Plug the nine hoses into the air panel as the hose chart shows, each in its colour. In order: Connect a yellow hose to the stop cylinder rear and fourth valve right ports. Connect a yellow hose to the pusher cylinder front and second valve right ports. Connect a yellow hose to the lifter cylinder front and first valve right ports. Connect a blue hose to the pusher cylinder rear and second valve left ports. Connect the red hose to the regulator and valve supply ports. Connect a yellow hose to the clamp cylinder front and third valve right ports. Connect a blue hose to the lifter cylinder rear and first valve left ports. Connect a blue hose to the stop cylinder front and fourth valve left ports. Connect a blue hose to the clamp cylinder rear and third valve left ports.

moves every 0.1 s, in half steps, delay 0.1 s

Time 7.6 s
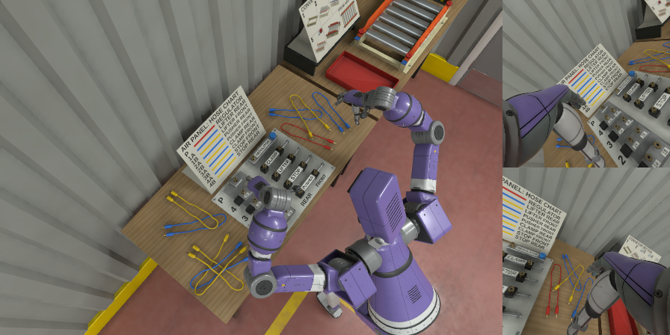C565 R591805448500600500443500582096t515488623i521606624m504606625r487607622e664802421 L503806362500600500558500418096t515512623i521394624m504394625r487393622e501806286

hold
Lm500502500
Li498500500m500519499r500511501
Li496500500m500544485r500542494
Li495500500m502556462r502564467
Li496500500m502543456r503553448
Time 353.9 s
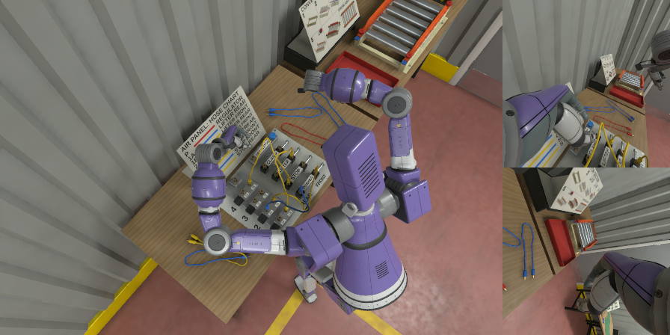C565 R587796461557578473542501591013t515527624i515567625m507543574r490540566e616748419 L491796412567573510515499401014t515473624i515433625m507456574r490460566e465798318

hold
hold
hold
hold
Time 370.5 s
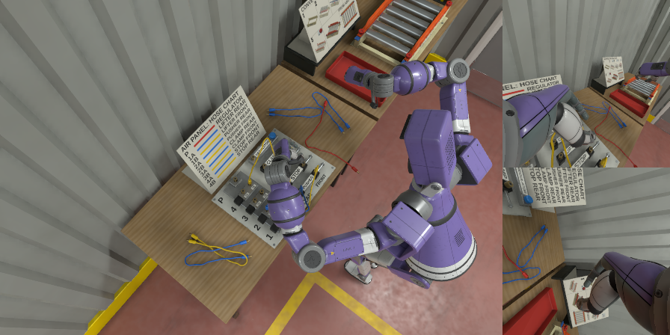C565 R602796486528569567408500539013t515527624i515567625m506544574r490540566e682769466 L539796400562573529543500410014t515473624i515433625m507456574r490460566e543798304

B490468520
B491471518
B492474516
B493476515
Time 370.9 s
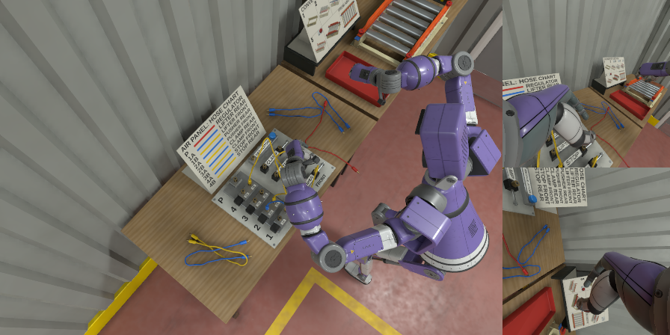C565 R607796489524569568406500533013t515527624i515567625m506544574r490540566e688769474 L549795400560573532548500412014t515473624i515433625m507456574r490460566e558798304

B493479513
B494482511
B495486509
B497489507
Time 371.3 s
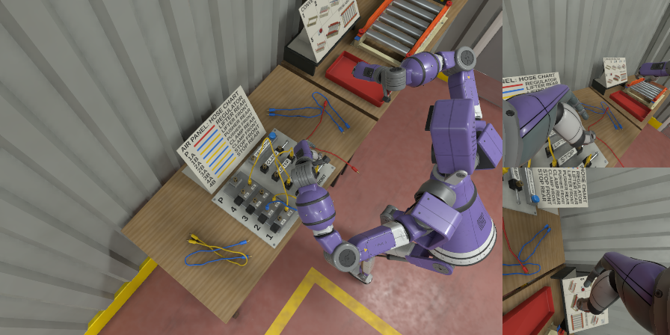C565 R610796491521569569404500530013t515527624i515567625m506544574r490540566e691769479 L555795400559573535551500414014t515473624i515433625m507456574r490460566e568798304

B498492504
hold
hold
hold
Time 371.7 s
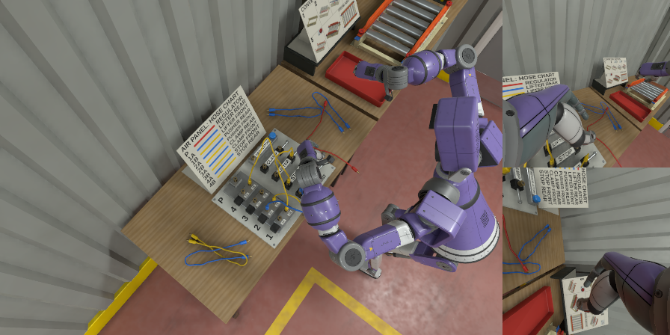C565 R611796492520569569404500528013t515527624i515567625m506544574r490540566e693769482 L558796401558573535552500415014t515473624i515433625m507456574r490460566e572798305

hold
hold
hold
Re496512504
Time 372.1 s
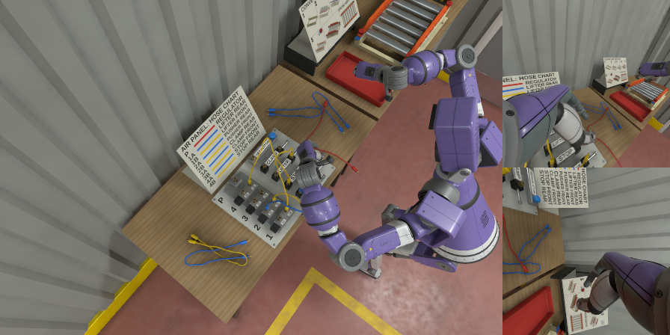C565 R611796492520569569404500528013t515527624i515567625m506544574r490540566e693769482 L557796400558573535552500415014t515473624i515433625m507456574r490460566e572798304

Re489534513
Re483548516
Re479552514
Re479550512
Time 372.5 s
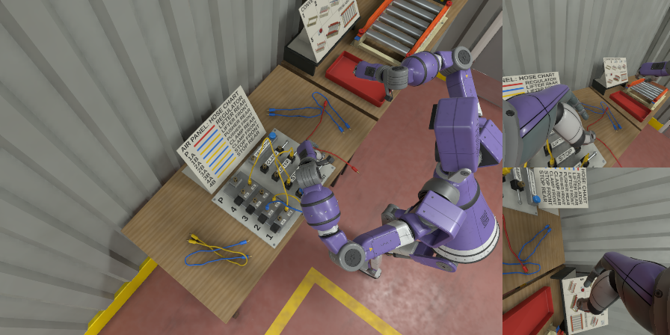C565 R611795492520569569404500528013t515527624i515567625m506544574r490540566e691775484 L557796400558573535552500415014t515473624i515433625m507456574r490460566e572798304

Re479550510
Re477548506
Re475550505
hold
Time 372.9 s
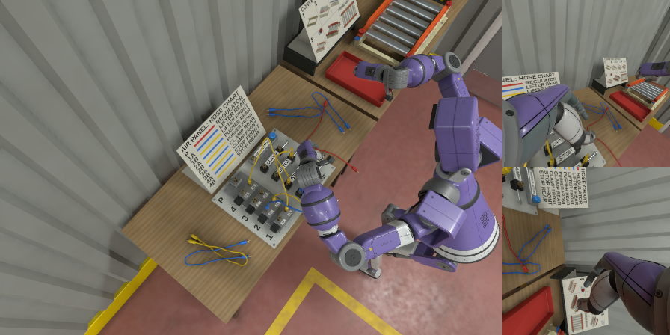C565 R611796492520569569404500528013t515527624i515567625m506544574r490540566e686785486 L557796400558573535552500415014t515473624i515433625m507456574r490460566e572798305

hold
hold
hold
R494512504
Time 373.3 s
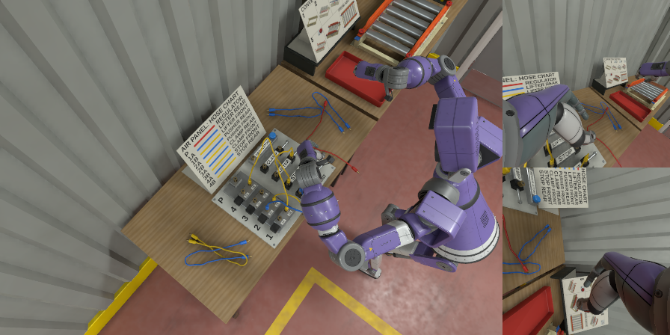C565 R611796492520569569404500528013t515527624i515567625m506544574r490540566e684789486 L557796400558573535552500415014t515473624i515433625m507456574r490460566e572798305

R488528510
R481554520
R474572530
R467588535 L503500499
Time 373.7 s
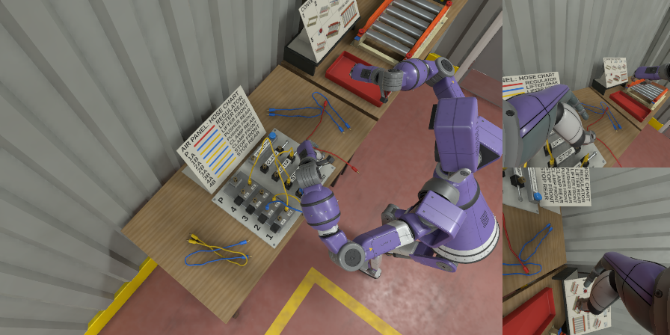C565 R608803495521569569404500528013t515527624i515567625m506544574r490540566e684792486 L557796400558573535552500415014t515473624i515433625m507456574r490460566e572798305

R464598538
R462602537
R462600537 L502500501
R462600537 L503500499
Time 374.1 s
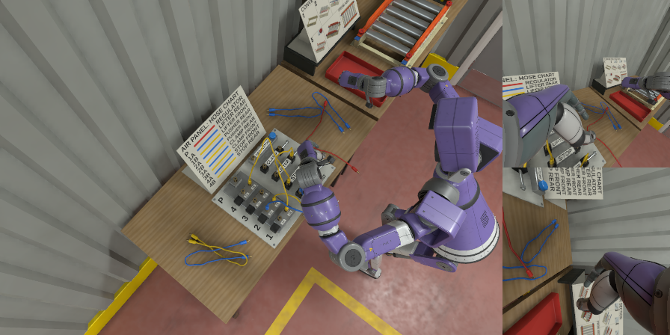C565 R600824503521569569404501529013t515527624i515567625m506544574r490540566e683802487 L558796400558573535552500415014t515473624i515433625m507456574r490460566e572798304

R462598537
R464600538e483538489
R464600536499500502500e479536488 L502500501
R470602530e480542486
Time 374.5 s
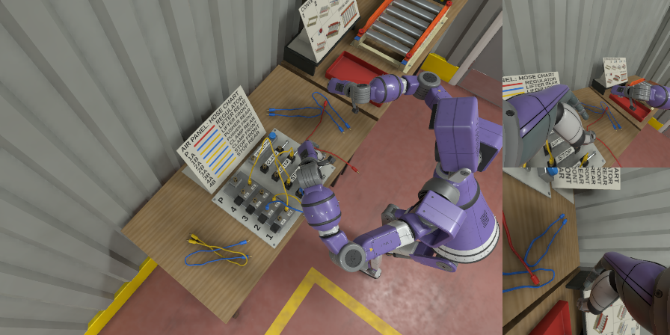C565 R593845511521569569404501529013t515527624i515567625m506544574r490540566e680812485 L558795400558573536552500415014t515473624i515433625m507456574r490460566e572798304

R476606522e481546484
R487598513
R493590505 L501500498
R497570501
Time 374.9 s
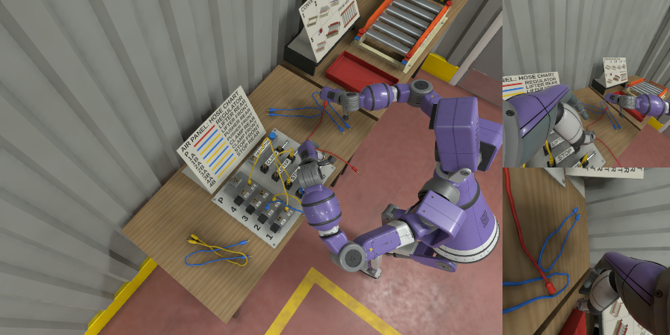C565 R589866515522570569404501529013t515527624i515567625m506544574r490540566e676820482 L558796400558573535552500415014t515473624i515433625m507456574r490460566e572798304

R498546499
R500522500
hold
hold
